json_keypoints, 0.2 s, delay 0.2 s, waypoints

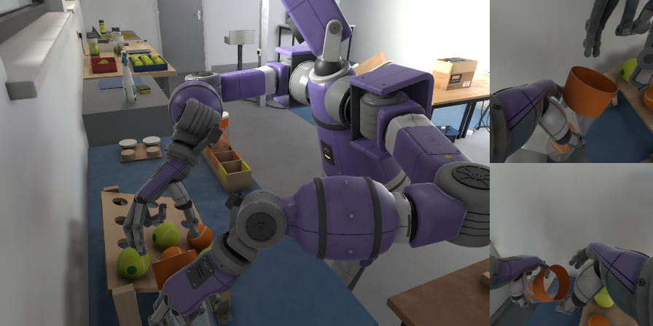R 558 246 276, -3 47 -88, 100 7 0, 78, tips 15 0 125, 24 93 126, 6 94 126, -10 40 65. L 551 341 188, 1 -15 -99, -100 -7 0, 67, tips 15 -6 125, 24 -88 125, 6 -88 125, -10 -43 55. Base. Camera 618 724 668, -35 -81 -46, -92 39 0
{"right": {"points": [562.1, 189.1, 381.5, 509.1, 241.9, 275.7, 606.9, 249.2, 275.7], "thumb": [14.7, 0.4, 124.6], "index": [24.0, 93.3, 125.9], "middle": [6.2, 93.6, 125.5], "ring": [-9.7, 40.4, 65.4]}, "left": {"points": [549.2, 359.2, 306.9, 507.5, 337.6, 188.2, 594.4, 344.1, 188.4], "thumb": [15.5, -5.8, 124.5], "index": [23.7, -87.7, 125.2], "middle": [5.9, -88.3, 125.2], "ring": [-9.9, -43.2, 55.3]}, "base": [0.0, 0.0, 0.000]}

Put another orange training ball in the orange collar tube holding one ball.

{"right": {"points": [554.9, 152.8, 392.9, 498.9, 191.2, 282.4, 594.2, 215.2, 286.2], "thumb": [14.8, 0.5, 124.7], "index": [24.0, 94.0, 125.8], "middle": [6.1, 93.5, 125.5], "ring": [-9.8, 40.8, 65.2]}, "left": {"points": [548.9, 359.8, 307.3, 514.5, 338.0, 188.8, 586.3, 343.3, 188.8], "thumb": [16.6, -35.8, 120.5], "index": [22.7, -74.6, 125.3], "middle": [5.8, -73.1, 123.1]}, "base": [0.1, 0.1, 0.000]}
